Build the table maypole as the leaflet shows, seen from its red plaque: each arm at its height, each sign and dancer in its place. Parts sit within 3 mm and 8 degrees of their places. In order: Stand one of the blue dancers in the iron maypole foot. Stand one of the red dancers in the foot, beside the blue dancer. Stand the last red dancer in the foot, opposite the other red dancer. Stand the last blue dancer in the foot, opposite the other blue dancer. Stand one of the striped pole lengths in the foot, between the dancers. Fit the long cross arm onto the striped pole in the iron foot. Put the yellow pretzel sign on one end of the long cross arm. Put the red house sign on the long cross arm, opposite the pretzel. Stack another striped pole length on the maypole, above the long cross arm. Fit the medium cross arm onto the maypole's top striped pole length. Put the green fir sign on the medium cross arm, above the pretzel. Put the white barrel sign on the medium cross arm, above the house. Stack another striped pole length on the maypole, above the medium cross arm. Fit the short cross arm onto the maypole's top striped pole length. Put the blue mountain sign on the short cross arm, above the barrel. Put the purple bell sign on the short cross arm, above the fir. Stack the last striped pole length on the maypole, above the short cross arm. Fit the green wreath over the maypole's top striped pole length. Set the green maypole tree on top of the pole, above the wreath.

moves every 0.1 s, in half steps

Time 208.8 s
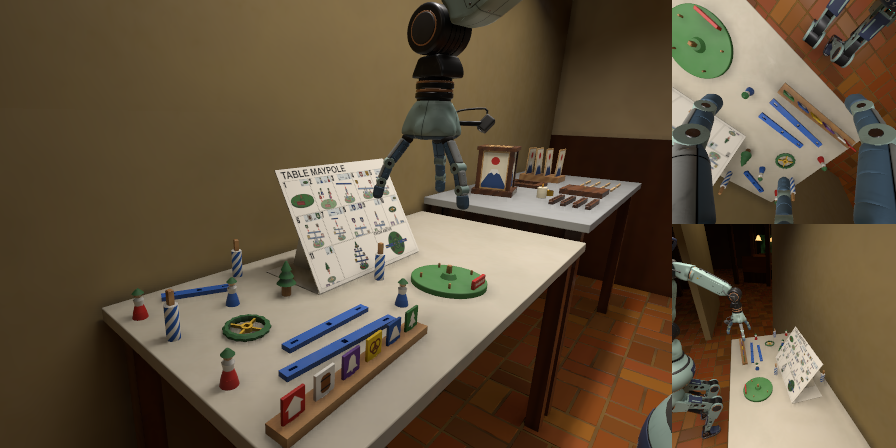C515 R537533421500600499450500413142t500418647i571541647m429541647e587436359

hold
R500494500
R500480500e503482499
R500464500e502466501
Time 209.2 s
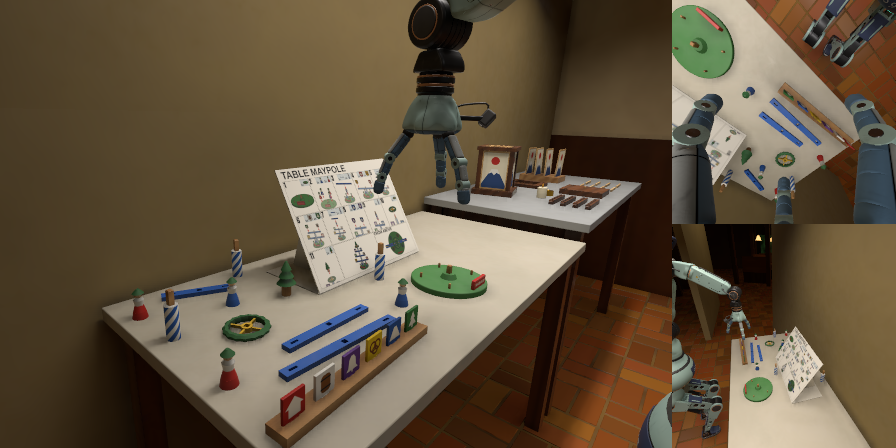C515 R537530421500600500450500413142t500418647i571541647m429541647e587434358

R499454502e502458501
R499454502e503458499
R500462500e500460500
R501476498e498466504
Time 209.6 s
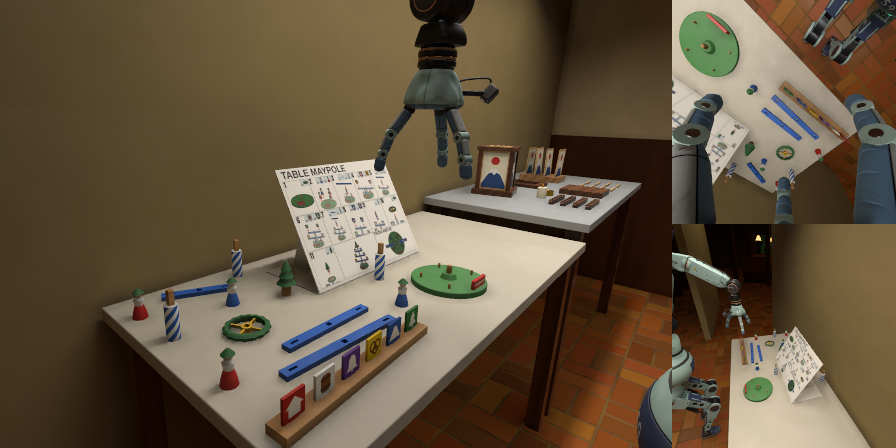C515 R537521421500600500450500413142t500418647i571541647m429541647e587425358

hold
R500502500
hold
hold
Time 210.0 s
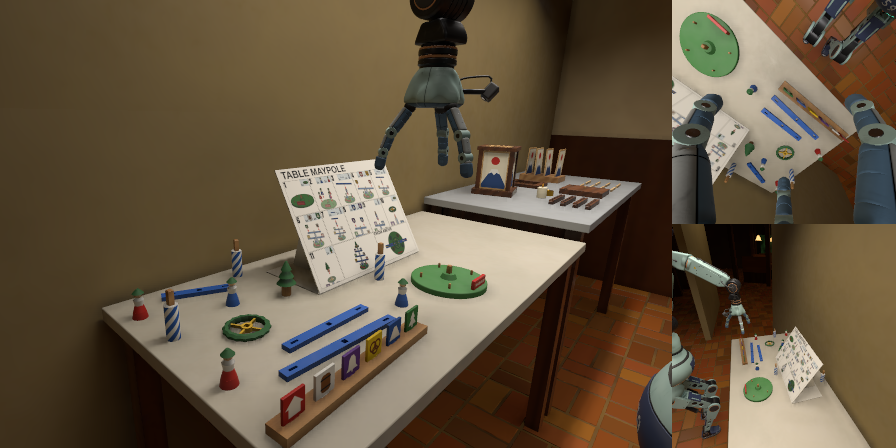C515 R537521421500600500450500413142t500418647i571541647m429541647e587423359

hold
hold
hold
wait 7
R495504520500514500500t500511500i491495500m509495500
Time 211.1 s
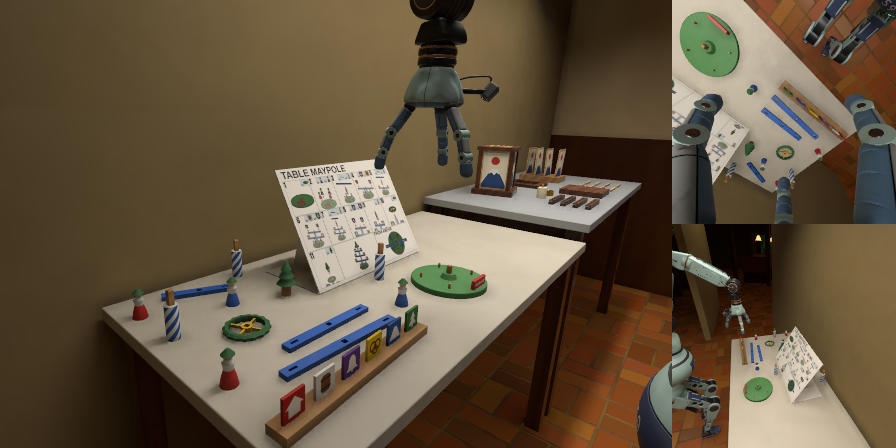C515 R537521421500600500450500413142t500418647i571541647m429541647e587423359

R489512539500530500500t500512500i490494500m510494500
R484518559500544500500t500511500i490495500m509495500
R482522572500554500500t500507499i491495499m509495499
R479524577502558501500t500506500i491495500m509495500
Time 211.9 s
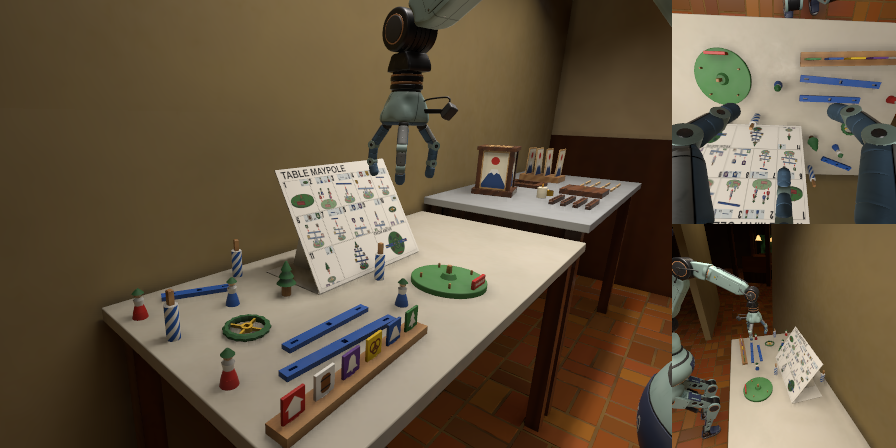C515 R529529449500600499404500471107t500438647i552531647m447531647e574436381

R482522567502550501500t500502500i500499500m501500500
R486518554502540501500t500510500i492495500m509495500
R490512538502528501500t500499499i508505500m491505500
R495504518502514501500
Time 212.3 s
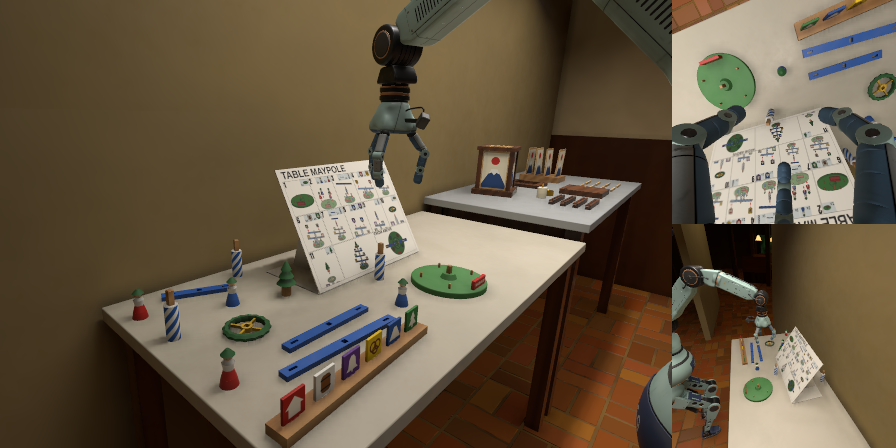C515 R526533461500600500400500502090t500444647i545526647m456526647e570444391

hold
hold
R500500500500500500500
R500500500
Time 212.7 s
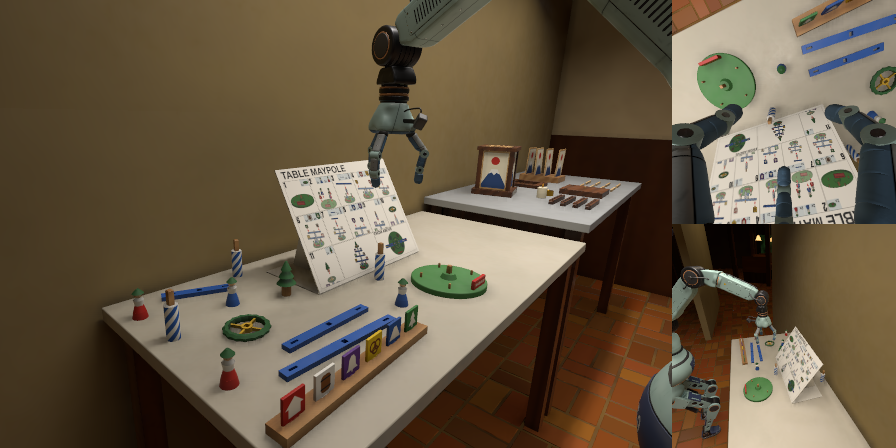C515 R526533462500600500400500504103t500440646i551530647m448530647e570444391

R501506498t500509500i495497500m505497500
R504528491500506500500t500515500i490494500m510494500
R510556485500512500500i490494500m510494500
R515582479500518500500t500507500i490494499m510494500
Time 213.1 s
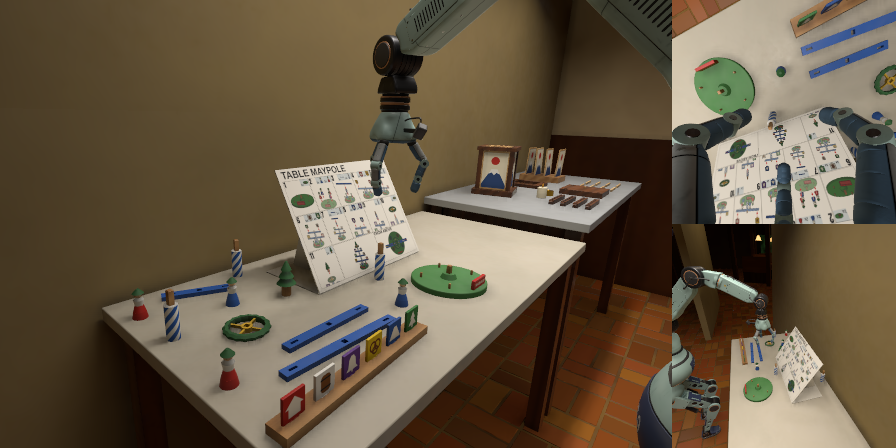C515 R527539460500600500400500509083t500453647i544525647m456526647e569445391

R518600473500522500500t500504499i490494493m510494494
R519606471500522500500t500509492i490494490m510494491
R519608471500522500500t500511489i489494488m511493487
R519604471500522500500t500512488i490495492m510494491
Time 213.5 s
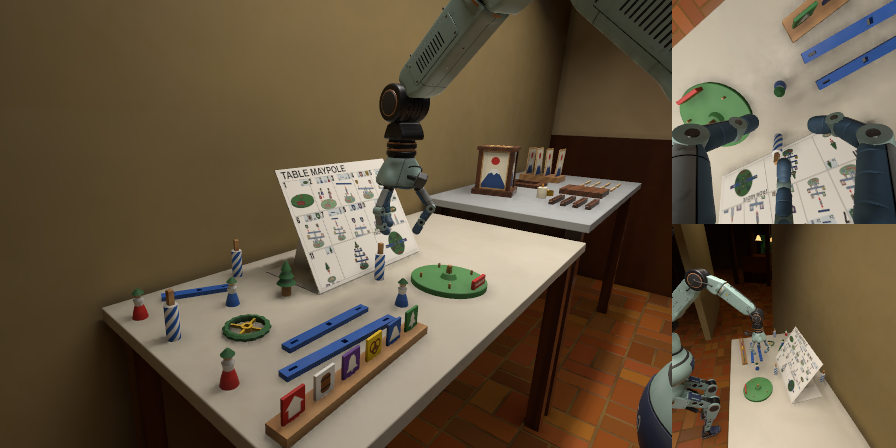C515 R531562454500600500403500525057t500463640i531518637m469518638e567448394

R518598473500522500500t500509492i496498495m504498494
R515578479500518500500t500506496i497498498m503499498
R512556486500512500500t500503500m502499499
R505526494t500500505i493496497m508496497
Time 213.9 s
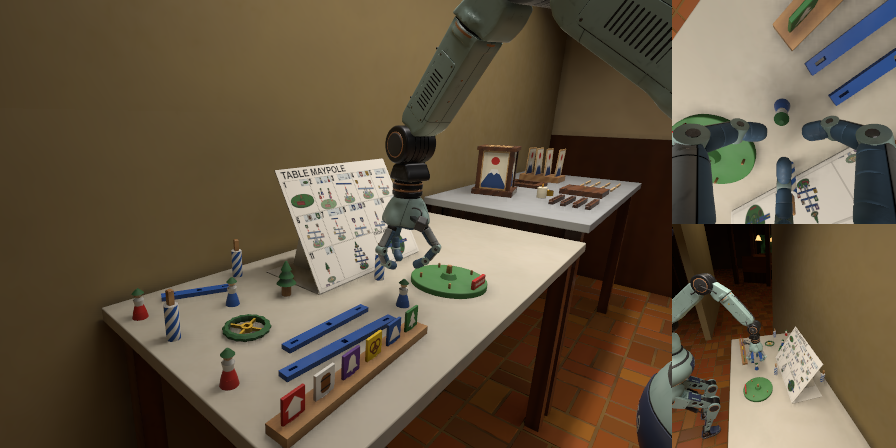C515 R535579450501600499407501538042t500472633i525515633m474515633e564453398

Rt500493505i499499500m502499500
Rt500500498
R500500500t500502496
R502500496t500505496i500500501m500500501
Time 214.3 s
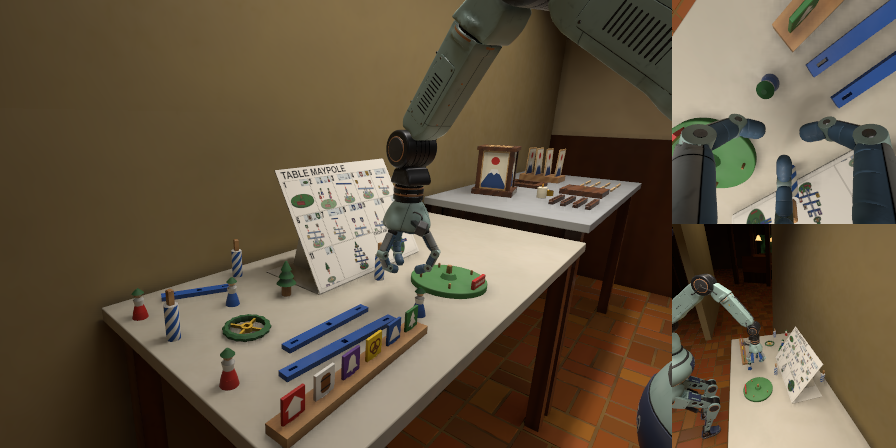C515 R535580449500600499407501538040t500470634i524513632m477514632e564454398

R513502479t500506497i496498498m504497498
R523506462t500501500i499500500m500499500
R531516453t500504498i495497497m505497497
R531530453t500499501i501500501m500501501
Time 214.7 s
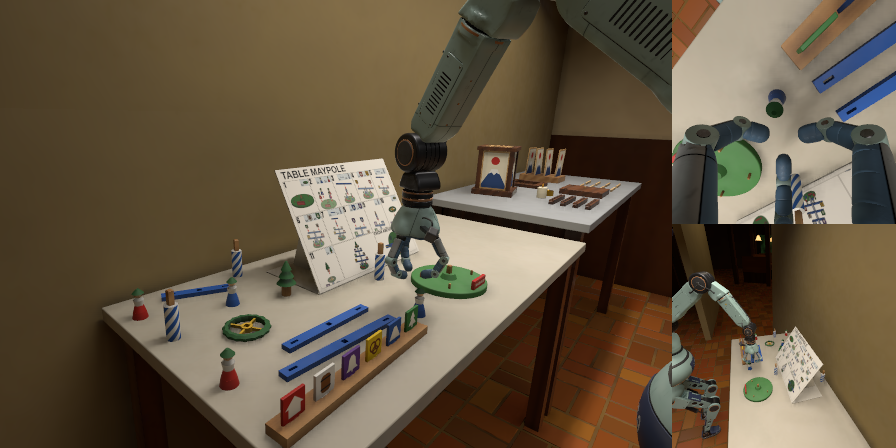C515 R539582443500600500407500538034t500474632i522512632m479512632e565451396

R520550470t500502499i496498499m504498499
R506564487500500500500t500499501i502501502m498501502
R501558498i501501501m498501501
R500542500
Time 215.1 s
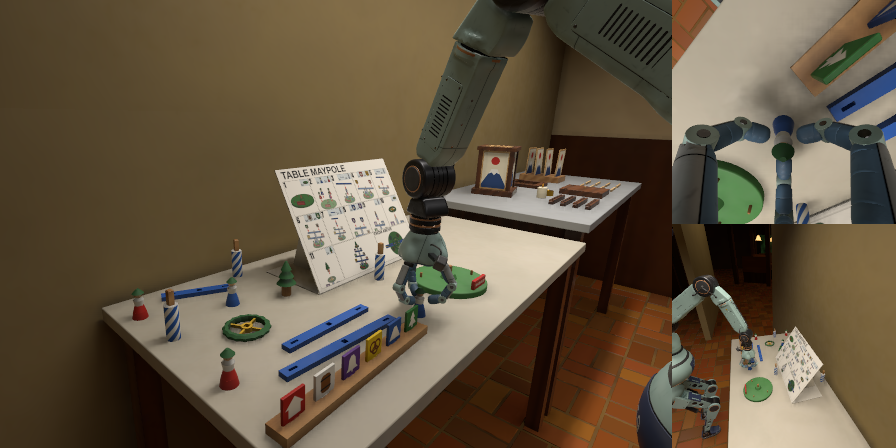C515 R542594439500600500407500538033t500475632i521512632m479512632e563456399

R500522500
hold
hold
hold
Rt500505500i496498500m504498500
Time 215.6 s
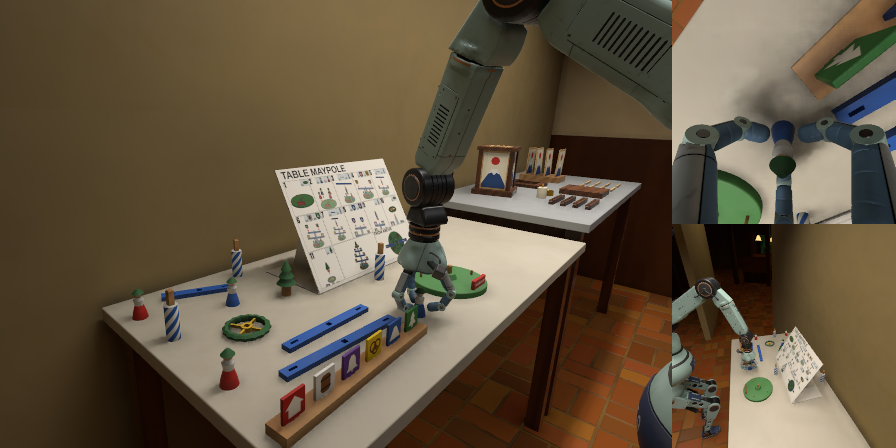C515 R542596438500600500407500538035t500475632i522512632m478513633e562458400

hold
Rt500505500i496498500m504498500
Rt500503500i496497500m504497500
Rt500503500i496497500m504497500
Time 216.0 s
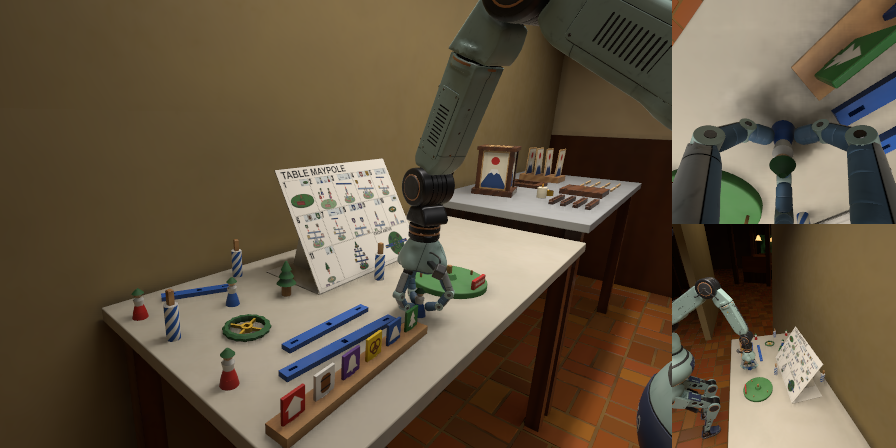C515 R542596439500600500407500538025t500480632i517510633m482510633e562458400

Rt500503500i496497500m504497500
Rt500503500i496498500m505498500
Rt500504500i496498500m505498500
Rt500499500i499500500m505498500
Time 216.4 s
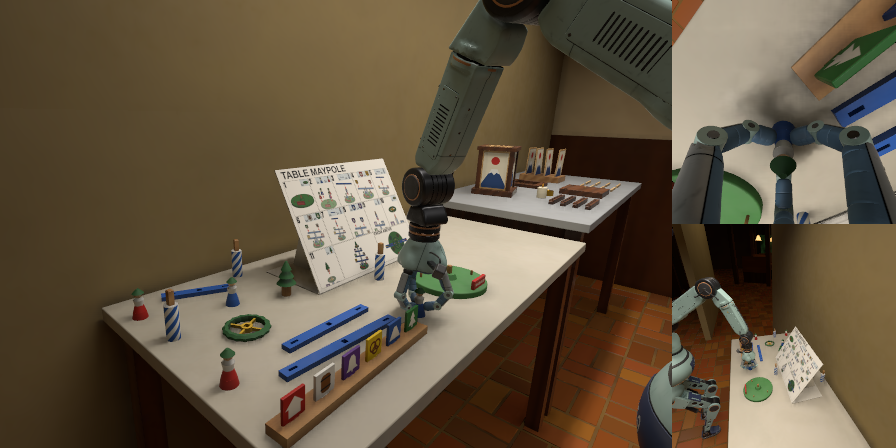C515 R542596439500600500407500538017t500483633i514508633m486508633e562458400

Rt500502498i496498497m503498497
Rt500504496i493496494m506496494
Rt500506496i491495493m507496493
R500496500t500505497i493496495m506497495
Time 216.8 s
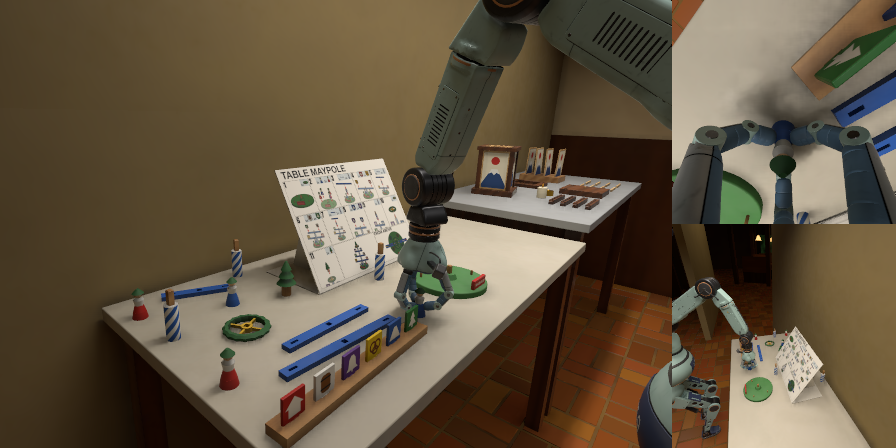C515 R542596439500600500407500538017t500482632i514508633m487507632e562458400

R502490501m506497496
R501480503
R500468504
R504450513
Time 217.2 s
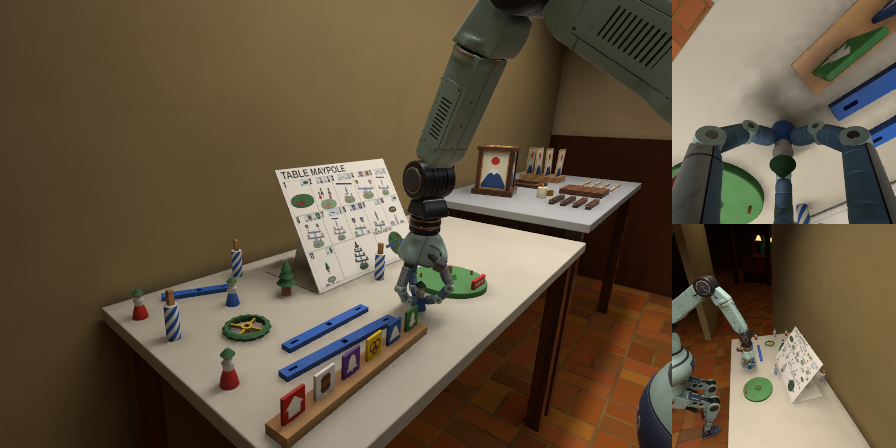C515 R542592439500600500407500538017t500482632i514508633m487507632e563455399

R508428529
R511416541
R511414550t500503499i495497498m505498498
R512422551t500504498i494497497m506497497
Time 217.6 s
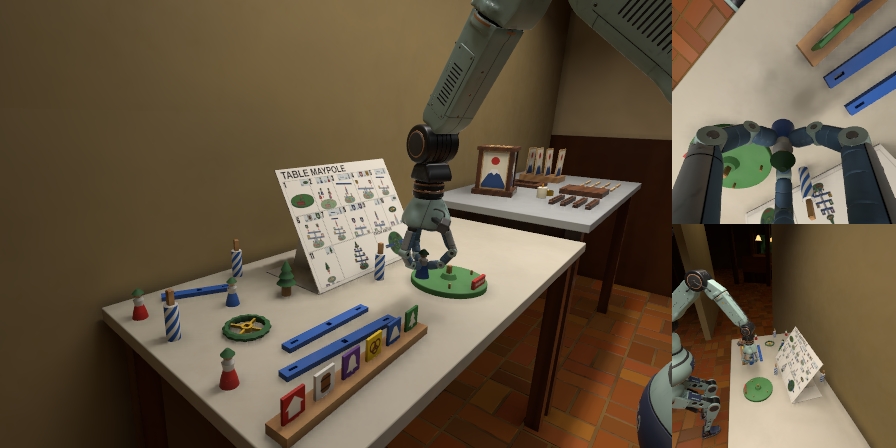C515 R544575447500600500407500538014t500483632i513507632m488507631e570447395

R512434551t500505498i493496496m506497496
R513456563t500504498i494497496m505497497
R518490576
R520524584500502500500t500505497i493496495m506496495
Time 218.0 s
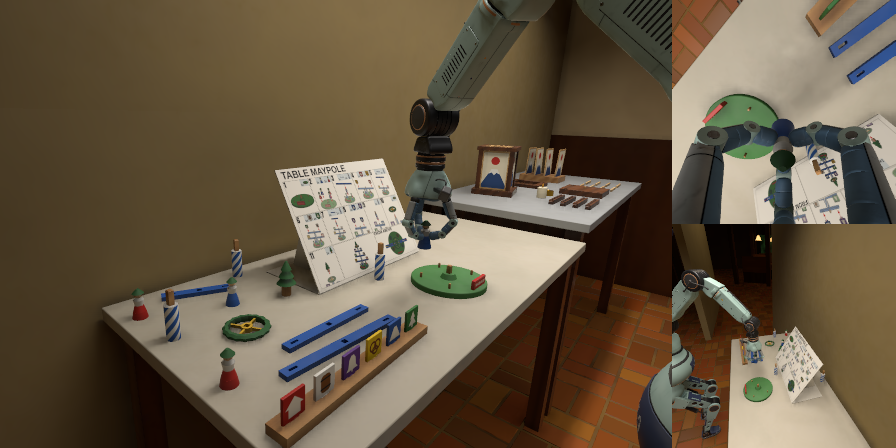C515 R547566461500600500407500538014t500484632i513507632m488507632e573448398

R519550581t500504497i494496496m506497496
R516564571
R514572561t500505497i493496495m507496495
R509568545i492495495m508496495
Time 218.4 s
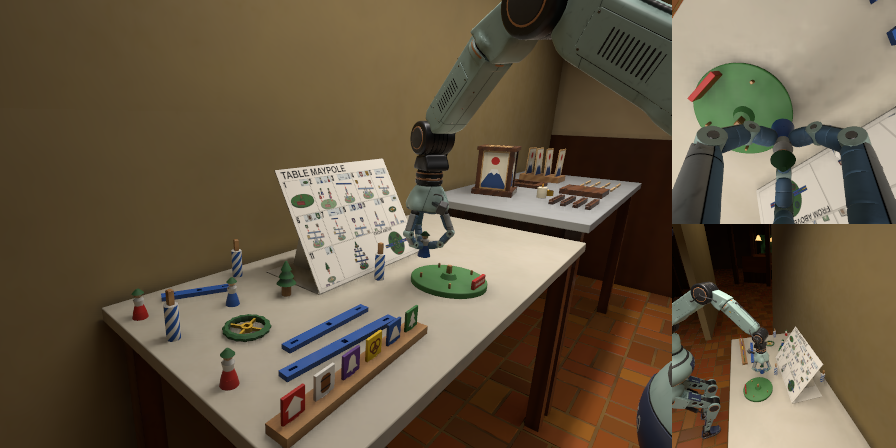C515 R551578476500600499408501539014t500483632i513507632m488507632e573463411

R505554525t500506496i491495494m508496494
R503534508
Rt500505497i493496495m507496495
R500504500t500504498i494497496m505497497
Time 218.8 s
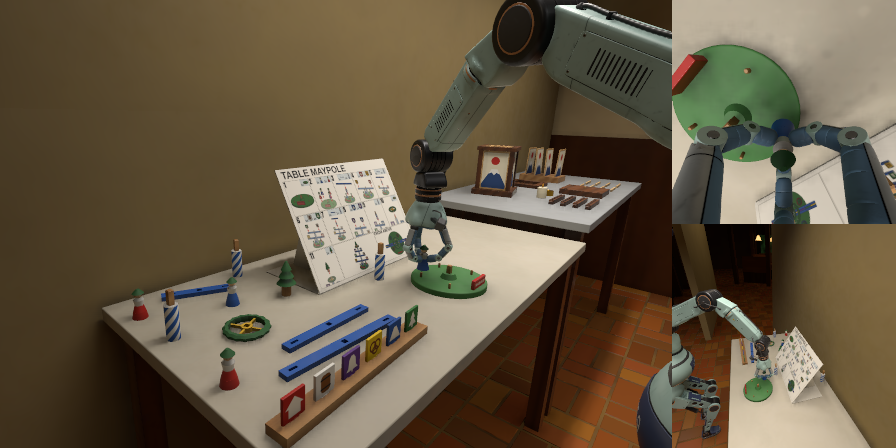C515 R551586480500600499408500539014t500484632i513507632m488507632e573469415

hold
hold
Rm506497496
R497504501
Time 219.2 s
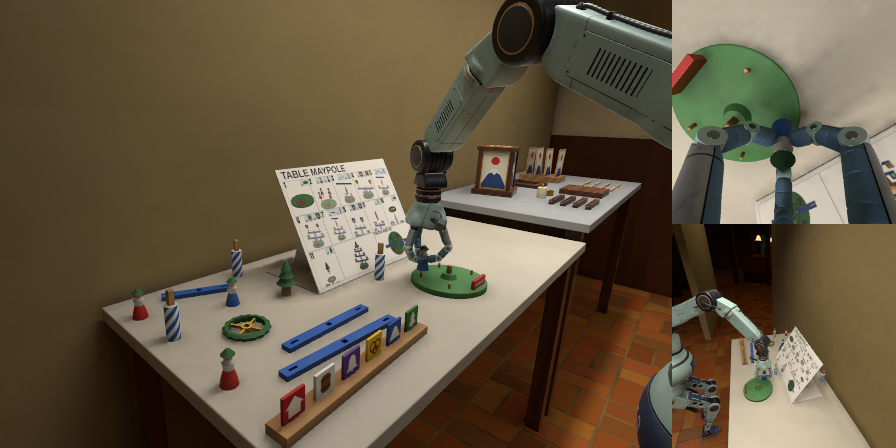C515 R551586480500600500408500539014t500484632i513507632m488507632e573469415

R496508503
R498508504
R499508502499500502500
R500510500
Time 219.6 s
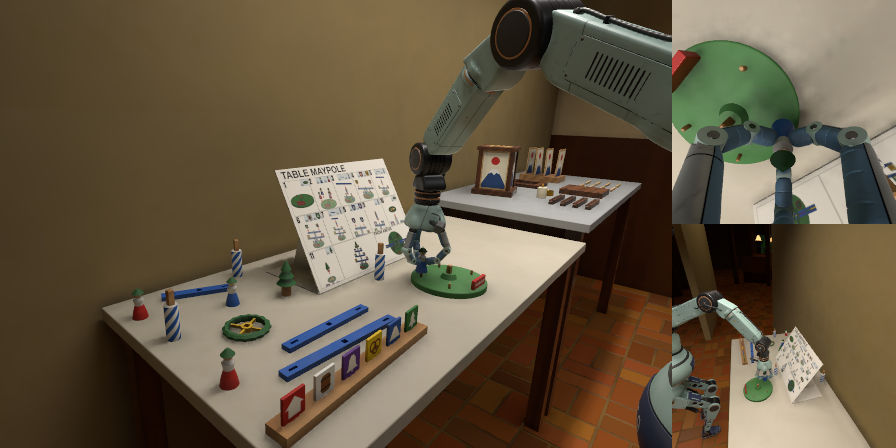C515 R551588480499600499408500539014t500484632i513507632m488507632e572471416

R500512500
R500512500
R500510500
R500510500
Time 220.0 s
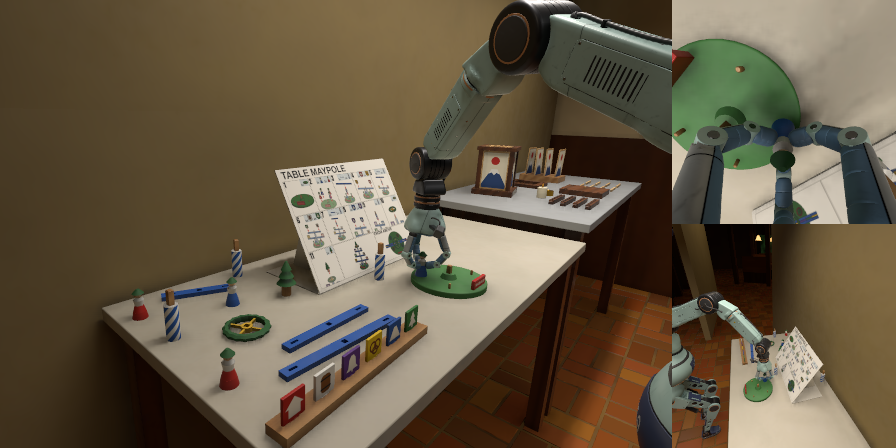C515 R551590480499600499408499539014t500484632i513507632m488507632e572472417

R500508500
R500508500
R500506500
R500506500
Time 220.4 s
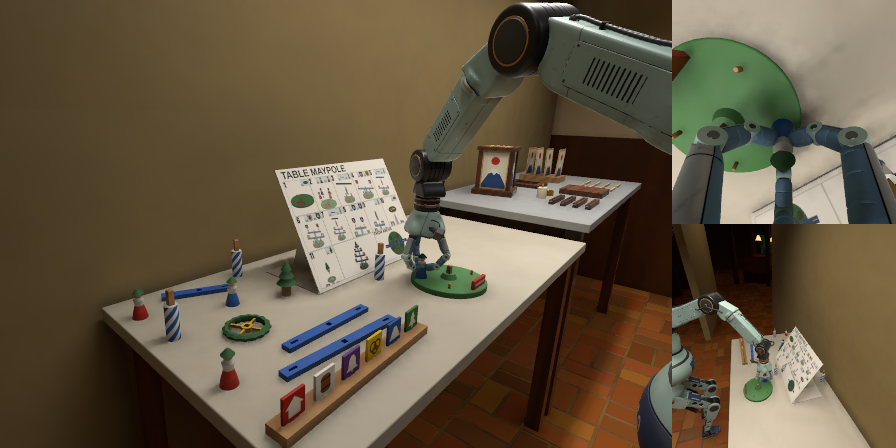C515 R551592480499600499408499539014t500484632i513507632m488507632e572473417

R500500500t500505497i493496495m507496495
hold
hold
hold
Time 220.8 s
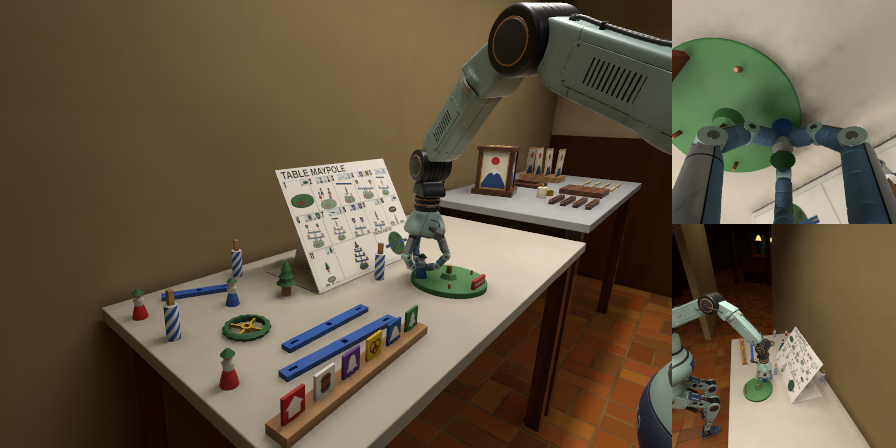C515 R551592480499600499408499539014t500484632i513507632m488507632e572473417

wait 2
Rt500503498i496498497m504498497
Rt500501500i499500500m501500500
Rt500498500i502501500m498501500
Rt500495500i504502500m496502500
Rt500490500i509505500m490506500
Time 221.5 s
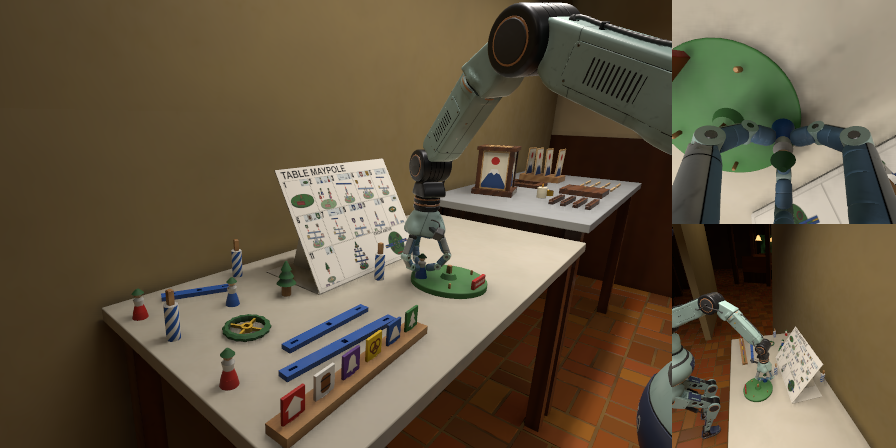C515 R551592480499600499408499539020t500480632i515509632m486508632e572473417

Rt500490501i510506500m489507500
hold
Rt500497500
R500488500m498501501
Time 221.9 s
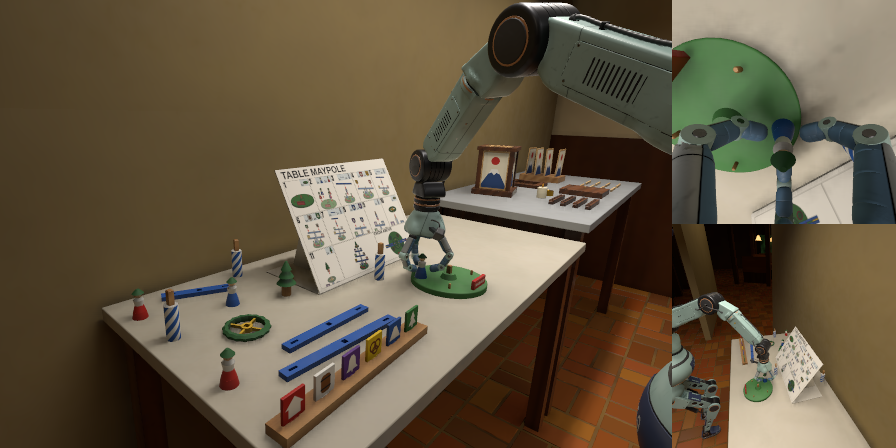C515 R551591480499600499408499539040t500472633i524514632m476514632e572473417

R500462500
R493436492
R479424476
R461426458
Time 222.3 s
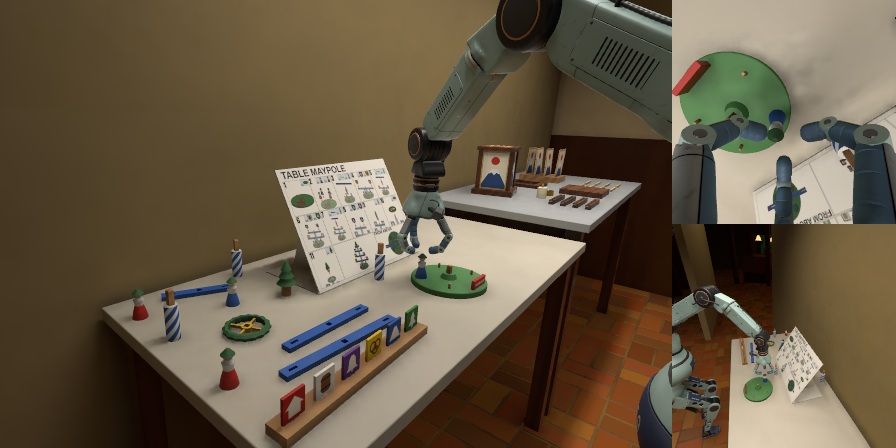C515 R548578477499600500408499539040t500472633i524514632m476514633e572465412

R446446439
R435468429
R430482425
R429490424
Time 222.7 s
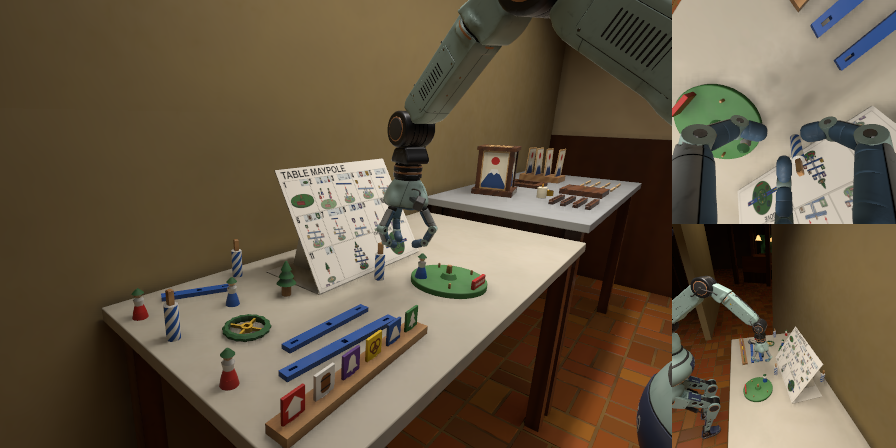C515 R534571461499600500408499539040t500472633i524514632m476514633e567455402

R426494420
R428498421
R427500423
R429500424
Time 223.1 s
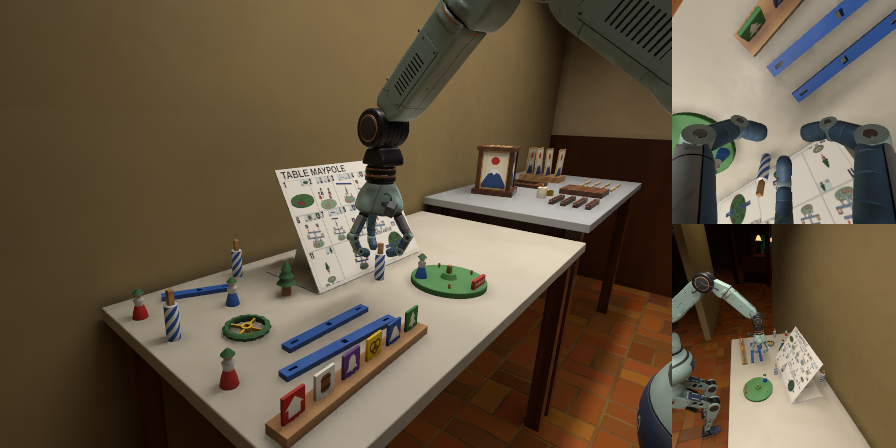C515 R518571444500600500408500539040t500472633i524514632m476514633e560452393

R428500421
R428500421500498500500
R429500424
R429500424
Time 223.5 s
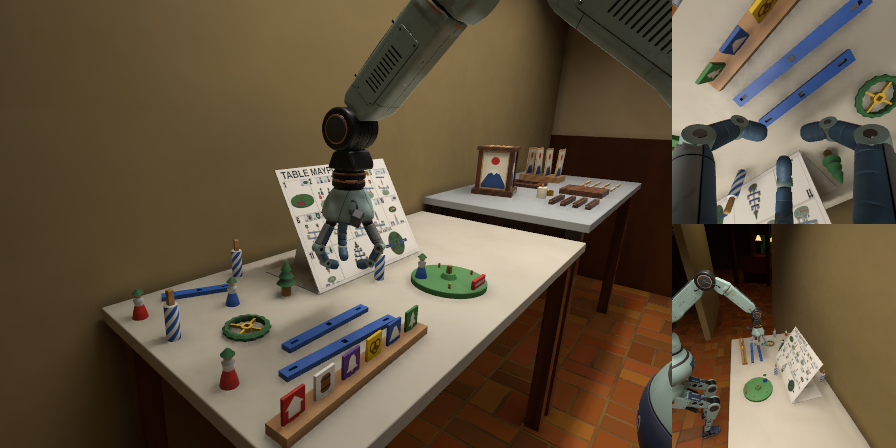C515 R502570427500600500407500538040t500472633i524514632m476514633e554451385

R428500421
R428500421
R428500421
R429500424
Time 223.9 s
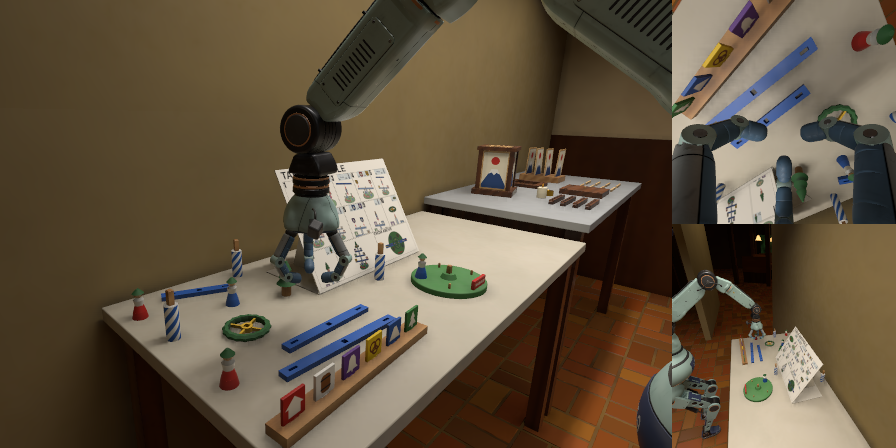C515 R487570410500600500407500538040t500472633i524514632m476514633e547453377

R428504421
R426508420
R429514424
R431524427
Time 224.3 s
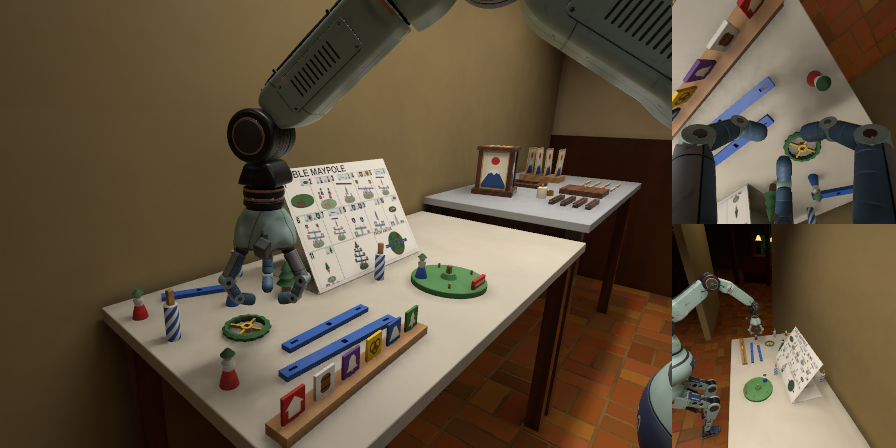C515 R471573393500600500407500538040t500472633i524514632m476514633e538458370

R435532429
R442532437
R458526454
R476518472
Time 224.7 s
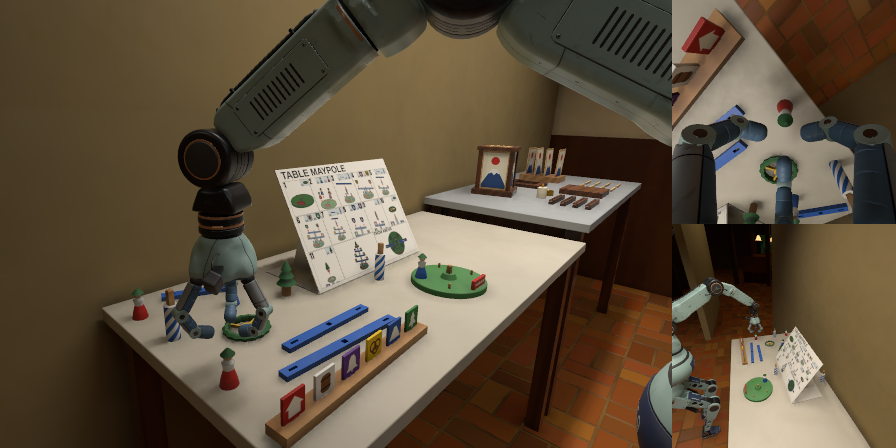C515 R460579381500600500407500538040t500472633i524514632m476514633e530467365

R490508488
hold
hold
R504522502t500503500i498499500m502499500
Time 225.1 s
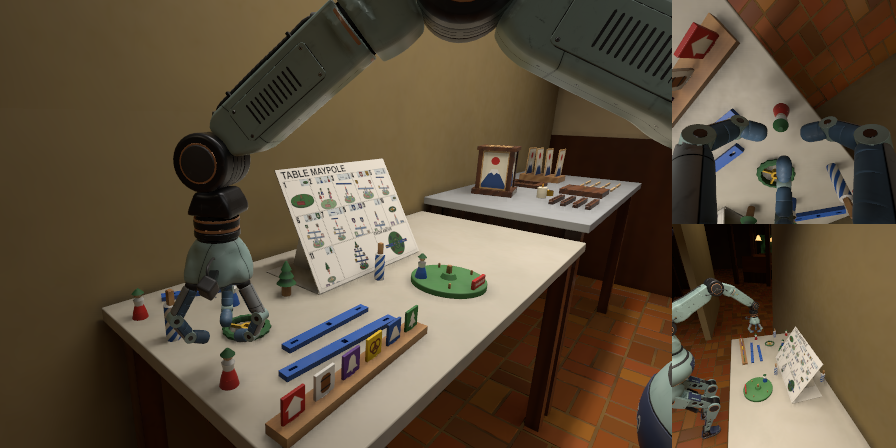C515 R459580381500600500407500538040t500472633i524514632m476514633e530468364

R505546503t500503499i497498499m503498498
R504560502t500502500i498499500m502499500
R502560501t500502499i498498499m503498498
R500550500500502500500t500499501i501500501m500500501
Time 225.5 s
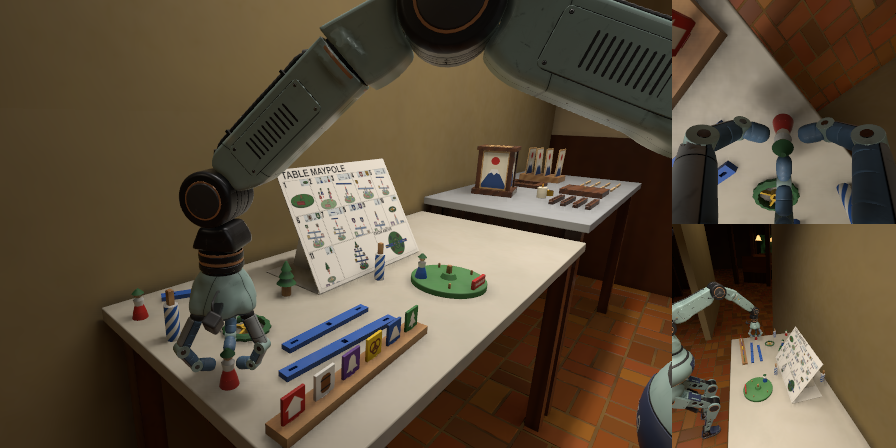C515 R460593381500600500408500538034t500475632i522512632m479512632e527475365

R500534500t500502499i497498499m503498499
R500518500t500500501i500501501m499500501
hold
hold
Ri501500500
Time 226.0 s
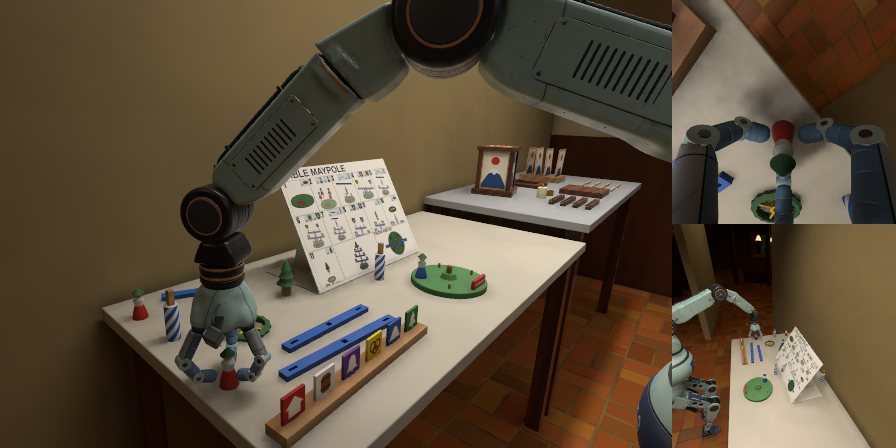C515 R460596381500600500408500539034t500475633i521513633m478512633e525478365

Rt500505500i496497500m504498500
hold
Rt500505500m504498500
Rt500504500i496497500m504498500
